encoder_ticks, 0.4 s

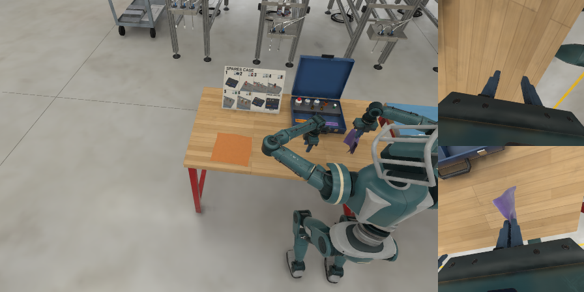R joints 102 24 -91 94 101 -93 75, 455 -62 180, 0 0 -100, -8 -100 0, 3. L joints 94 56 -89 118 94 -92 -27, 399 223 127, 0 0 -100, -100 -3 0, 45. Torso joints 332. Base. Camera -528 684 1272, 62 4 -79, 6 -100 0
3206,2321,1015,3117,3199,987,2897,3,3116,2691,1033,3387,3117,997,1741,45,332,0,0,2048

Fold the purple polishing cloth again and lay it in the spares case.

3216,2415,1007,3191,3208,985,2920,4,3116,2690,1032,3386,3117,996,1742,45,332,6,14,2087
